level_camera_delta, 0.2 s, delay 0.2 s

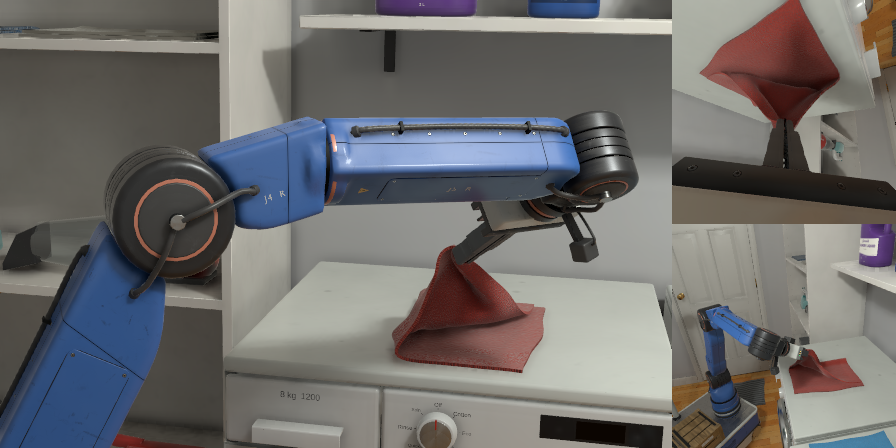R 181 329 1353, -43 58 69, -85 0 -52, 3. Camera 1319, 0 21 98, 100 -1 0

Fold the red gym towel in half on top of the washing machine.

R514541471500500500501
